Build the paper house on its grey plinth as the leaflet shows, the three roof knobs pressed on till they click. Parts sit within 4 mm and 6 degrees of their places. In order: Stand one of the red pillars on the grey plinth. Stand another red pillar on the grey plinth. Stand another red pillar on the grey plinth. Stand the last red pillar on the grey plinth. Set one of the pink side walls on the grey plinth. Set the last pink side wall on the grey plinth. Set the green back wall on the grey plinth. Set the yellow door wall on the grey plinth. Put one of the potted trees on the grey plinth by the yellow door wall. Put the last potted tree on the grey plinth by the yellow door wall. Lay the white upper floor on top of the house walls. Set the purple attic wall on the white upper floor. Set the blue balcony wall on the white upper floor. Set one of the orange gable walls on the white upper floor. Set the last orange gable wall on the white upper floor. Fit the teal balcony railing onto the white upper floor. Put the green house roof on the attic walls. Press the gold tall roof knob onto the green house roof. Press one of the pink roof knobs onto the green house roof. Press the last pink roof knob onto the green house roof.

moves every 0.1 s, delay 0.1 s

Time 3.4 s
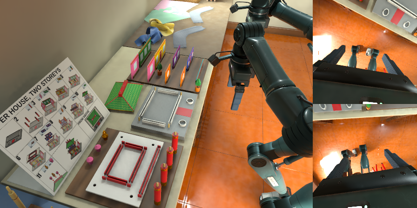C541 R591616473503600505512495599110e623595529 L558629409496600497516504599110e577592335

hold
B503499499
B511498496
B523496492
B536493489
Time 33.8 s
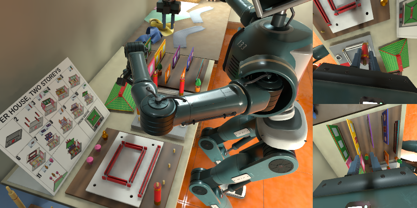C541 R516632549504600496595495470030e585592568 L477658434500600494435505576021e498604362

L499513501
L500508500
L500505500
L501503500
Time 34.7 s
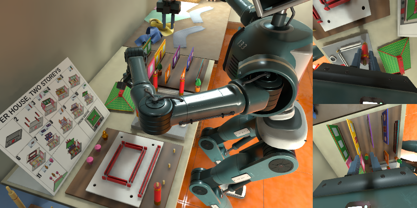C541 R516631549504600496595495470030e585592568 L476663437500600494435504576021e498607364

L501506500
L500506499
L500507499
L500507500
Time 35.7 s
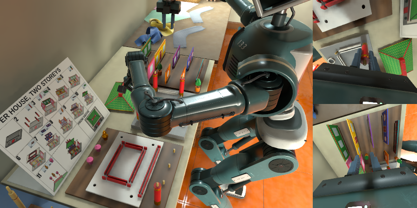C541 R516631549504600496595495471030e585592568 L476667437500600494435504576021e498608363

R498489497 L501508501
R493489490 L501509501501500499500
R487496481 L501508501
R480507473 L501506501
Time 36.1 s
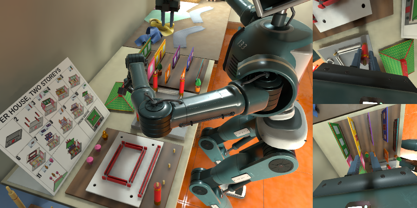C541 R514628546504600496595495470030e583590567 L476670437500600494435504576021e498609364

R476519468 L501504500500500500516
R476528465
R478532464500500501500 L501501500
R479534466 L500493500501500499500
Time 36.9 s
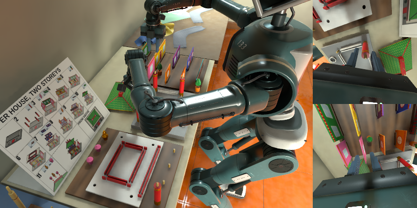C541 R497651521504600496595495470030e562596558 L476663436500600495435504576037e498608363

R495519497 L504462491
R498511500 L507475476
R499506500 L510487463
R500503500 L510496453
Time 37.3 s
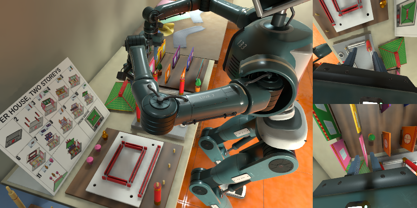C541 R495658519504600496595495470030e559599556 L479650430500600495435504576046e499601359

L509498448
R499500501 L509498446
L509497446e534498455
R500500500 L510498445
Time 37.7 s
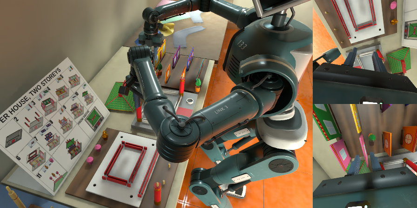C541 R495659519503600496595495470030e559600556 L483648408500600495435504576046e510602340

L512498445
L513499445
L512500446
L512501446
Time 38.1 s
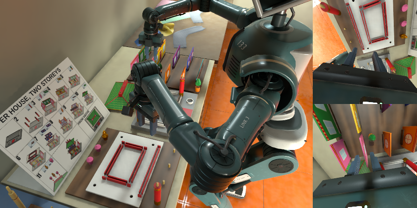C541 R495659519504600496595495470030e559600556 L488648385500600495435504576046e527603322

L512501447
L511502446
L510505446
L509509450
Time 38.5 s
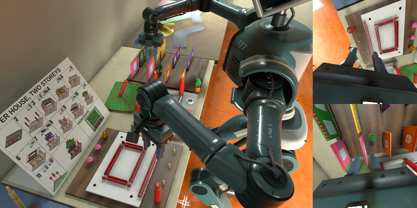C541 R495659519504600496595495470030e559600556 L492648362500600495435504576046e548604312

L509512458
L506514473
Re500499500 L502515487e511503499
L499512496
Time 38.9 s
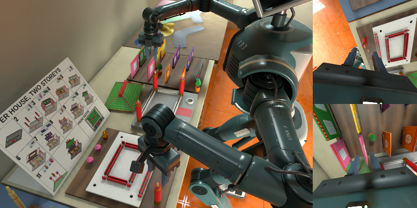C541 R495659519503600496595495470030e559600556 L496654347500600495435504576046e563604308

L499508500
L499504501
L499503501
hold
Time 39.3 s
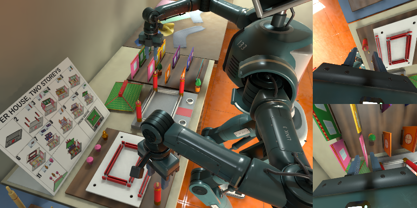C541 R495659519503600496595495470030e559599556 L495657346500600495435504576046e564605308

hold
hold
L500505500500500501500
L499511500500500501491
L500519500
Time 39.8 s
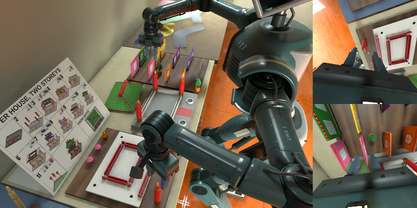C541 R495659519504600496595495470030e559599556 L495658347500600495435504576046e564605308

L500524500
L500527501
L499526501
L499521501
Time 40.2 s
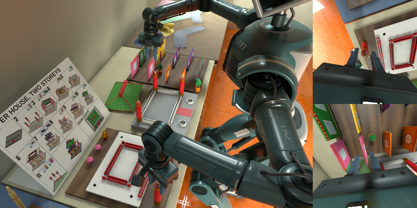C541 R495659519503600496595495470030e559599556 L495667347500600495435504576037e564604308

L499514501
L500507500
hold
hold
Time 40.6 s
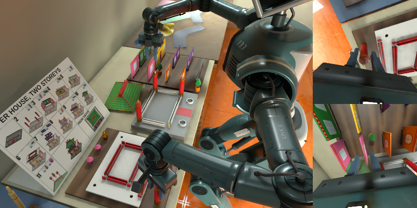C541 R495659519504600496595495470030e559599556 L495674347500600495435504576037e562604309

L500500500500500500463
hold
hold
hold
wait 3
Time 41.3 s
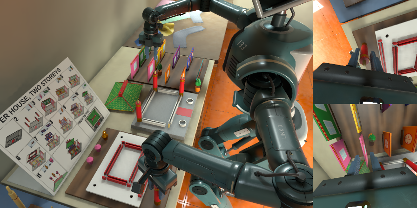C541 R495659519504600496595495470030e559599556 L495674347500600495435504576028e562604308

hold
hold
hold
L499492501
L500484502
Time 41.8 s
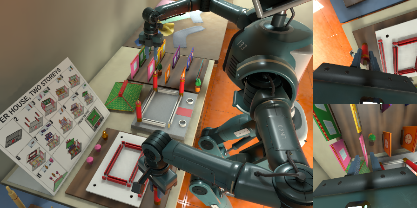C541 R495659519504600496595495470030e559599556 L495674347500600495435504576021e562604309

L500476507
L501471515
L504474528
L507481541
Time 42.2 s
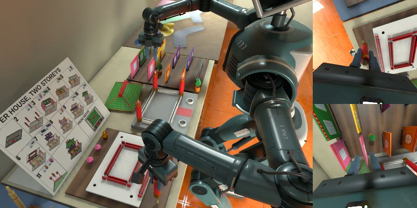C541 R495659519504600496595495470030e559599556 L495665350499600495435504576021e562604309

L508488550
L509492554
L509495556
L509495556e451500519
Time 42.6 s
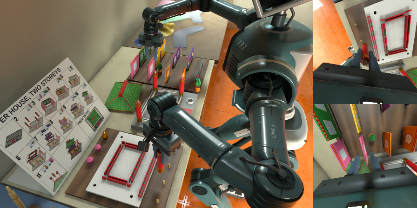C541 R495659519504600496595495470030e559599556 L498659369499600494435504576021e550605311

Re500498499 L509495555e450496524
L510494554
L510495554
L510497555
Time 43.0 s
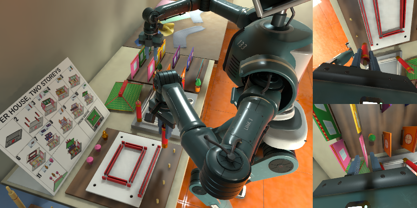C541 R495659519504600496595495470030e559599556 L502656393499600494435504576021e529604321

L509500555
L508503554
L507508550e466498548
L506512543
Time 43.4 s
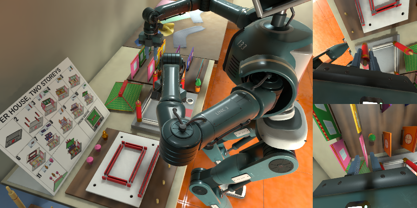C541 R495659519504600496595495470030e559599556 L506656416500600494435504576021e509603341

L504515526
L502517510
L500513500
L499507499
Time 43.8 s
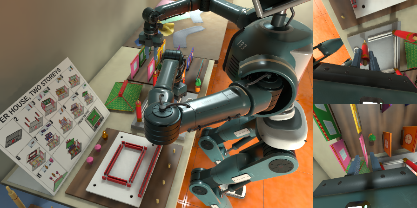C541 R495659519504600496595495470030e559599556 L508662428500600495435504576021e502605353

L499503499
hold
hold
hold
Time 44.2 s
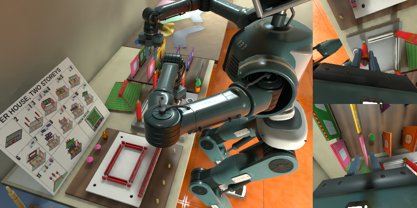C541 R495659519504600496595495470030e559599556 L507664428500600495435504576021e502606353

L499501498
L498503496
L498505497499500500500
L499506499
L500507500
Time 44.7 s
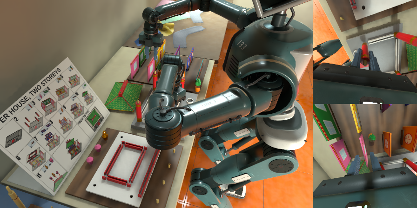C541 R495659519504600496595495470030e559599556 L507665426500600494435504576021e502606352

L500507500
L500505500
hold
hold
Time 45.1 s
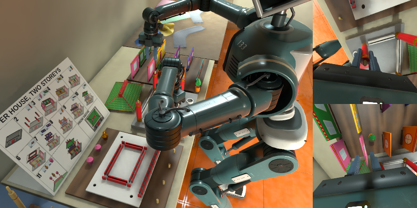C541 R495659519504600496595495470030e559599556 L507668427500600494435504576021e502608352

hold
L500503499
R500501500 L501506500
R499504500 L500508500
R499508500500500500489 L500507500
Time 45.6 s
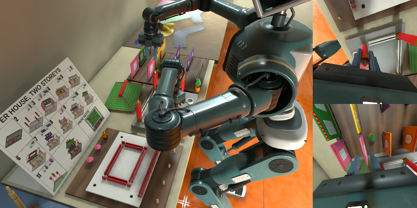C541 R495659519503600496595495470030e559599556 L507669427499600494435504576021e502608352

R499514500 L500505499
R499519500 L500503499500500500516
R500517500
R500511500500500500481 L500500500
